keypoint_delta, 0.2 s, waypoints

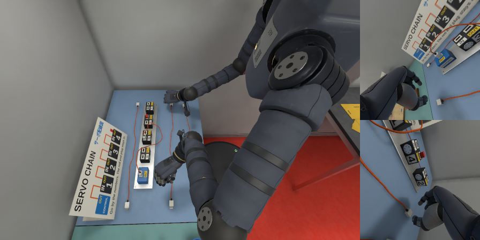R -40 786 713, -2 82 57, -100 0 -4, 18, tips 15 24 125, 15 70 125, 6 43 74, -10 40 66, -21 39 60. L -44 708 202, 3 90 -43, 97 8 23, 17, tips 15 -24 125, 15 -69 126, 7 -43 74, -10 -40 66, -22 -39 59. Base. Camera 1560, 2 81 59, 100 -2 0

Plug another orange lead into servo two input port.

R500500500496500500505500500t500499500i500500500m500500500r500500499l500500500 L512535490497489478504492487t500500500i500500500m500500500r500501499l500500500 B500500500
